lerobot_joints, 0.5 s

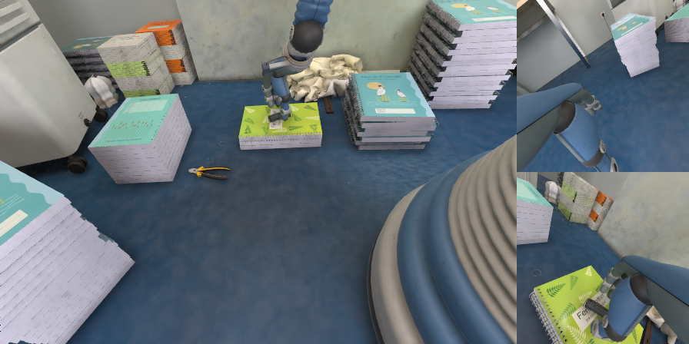R joints 59 36 36 61 30 40 -24, 546 -617 107, 1 -1 -100, 51 -86 1, 72, tips 26 24 198, 37 124 199, 7 121 199, -22 121 194. L joints 85 33 10 99 -19 46 -19, 521 423 244, 0 0 -100, -100 0 0, 154, tips 26 17 196, 37 -167 198, 7 -168 200, -22 -169 194. Torso joints 5. Camera 438 179 599, 19 -67 -71, -98 -16 -11
{"right_j1.pos": 59.1, "right_j2.pos": 35.9, "right_j3.pos": 36.2, "right_j4.pos": 61.0, "right_j5.pos": 30.5, "right_j6.pos": 40.2, "right_j7.pos": -23.8, "right_grip.pos": 47, "right_thumb_x.pos": 26.2, "right_thumb_y.pos": 24.3, "right_thumb_z.pos": 197.8, "right_index_x.pos": 36.6, "right_index_y.pos": 124.2, "right_index_z.pos": 199.1, "right_middle_x.pos": 6.8, "right_middle_y.pos": 120.5, "right_middle_z.pos": 199.4, "right_ring_x.pos": -21.7, "right_ring_y.pos": 120.8, "right_ring_z.pos": 194.2, "left_j1.pos": 85.1, "left_j2.pos": 32.9, "left_j3.pos": 10.3, "left_j4.pos": 98.7, "left_j5.pos": -18.6, "left_j6.pos": 45.6, "left_j7.pos": -18.7, "left_grip.pos": 100, "left_thumb_x.pos": 26.4, "left_thumb_y.pos": 17.3, "left_thumb_z.pos": 196.4, "left_index_x.pos": 37.1, "left_index_y.pos": -167.0, "left_index_z.pos": 198.5, "left_middle_x.pos": 7.0, "left_middle_y.pos": -167.7, "left_middle_z.pos": 199.6, "left_ring_x.pos": -22.1, "left_ring_y.pos": -168.6, "left_ring_z.pos": 193.7, "t1.pos": 4.7}

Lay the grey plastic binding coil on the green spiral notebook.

{"right_j1.pos": 71.8, "right_j2.pos": 45.4, "right_j3.pos": 34.2, "right_j4.pos": 82.7, "right_j5.pos": 27.6, "right_j6.pos": 49.6, "right_j7.pos": -25.1, "right_grip.pos": 43, "right_thumb_x.pos": 26.1, "right_thumb_y.pos": 27.8, "right_thumb_z.pos": 197.8, "right_index_x.pos": 36.6, "right_index_y.pos": 120.8, "right_index_z.pos": 199.8, "right_middle_x.pos": 6.9, "right_middle_y.pos": 120.9, "right_middle_z.pos": 199.3, "right_ring_x.pos": -21.7, "right_ring_y.pos": 121.3, "right_ring_z.pos": 194.1, "left_j1.pos": 85.1, "left_j2.pos": 32.9, "left_j3.pos": 10.2, "left_j4.pos": 98.7, "left_j5.pos": -18.6, "left_j6.pos": 45.6, "left_j7.pos": -18.7, "left_grip.pos": 100, "left_thumb_x.pos": 26.4, "left_thumb_y.pos": 17.3, "left_thumb_z.pos": 196.4, "left_index_x.pos": 37.1, "left_index_y.pos": -167.0, "left_index_z.pos": 198.5, "left_middle_x.pos": 7.0, "left_middle_y.pos": -167.6, "left_middle_z.pos": 199.6, "left_ring_x.pos": -22.1, "left_ring_y.pos": -168.6, "left_ring_z.pos": 193.7, "t1.pos": 4.2}
